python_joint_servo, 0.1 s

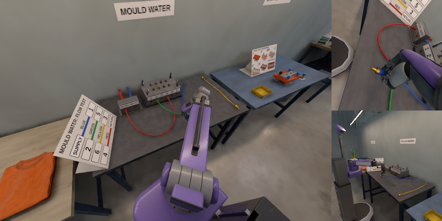R joints 54 88 31 24 -95 -104, 378 -353 95, -14 -16 -98, 62 76 -21, 11, tips 14 34 122, 24 60 122, 6 60 122, -7 29 65, -17 30 61. Torso joints 710. Base. Camera 18 122 808, 53 -40 -75, -60 -80 0
arm.servo_j([0.947, 1.539, 0.031, 0.420, -1.655, -1.817])
arm.gripper.move(0.011)
arm.move_thumb(0.014, 0.034, 0.122)
arm.move_index(0.024, 0.060, 0.122)
arm.move_middle(0.006, 0.060, 0.122)
arm.move_ring(-0.007, 0.029, 0.065)
arm.move_little(-0.017, 0.030, 0.061)
torso.move(0.710)
base.move(0.000, 0.000, 0.000)

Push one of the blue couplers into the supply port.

arm.servo_j([0.890, 1.547, 0.026, 0.403, -1.534, -1.588])
arm.gripper.move(0.000)
arm.move_thumb(0.019, 0.061, 0.110)
arm.move_index(0.021, 0.047, 0.119)
arm.move_middle(0.005, 0.047, 0.116)
arm.move_ring(-0.008, 0.029, 0.063)
arm.move_little(-0.015, 0.031, 0.063)
